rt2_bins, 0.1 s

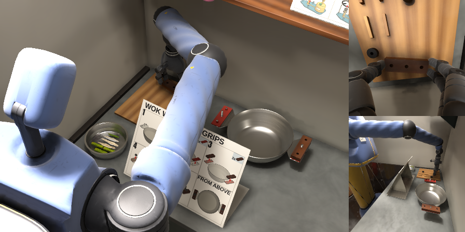R 949 112 54, 0 0 -100, 33 95 0, 106, tips 0 -65 177, 15 63 178, -15 63 178. Base. Camera -449 -597 1549, 61 31 -73, 44 -90 -1

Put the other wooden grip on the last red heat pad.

0 125 124 133 128 128 135 103 128 128 128 128 128 128 128 128 128 128 128 128
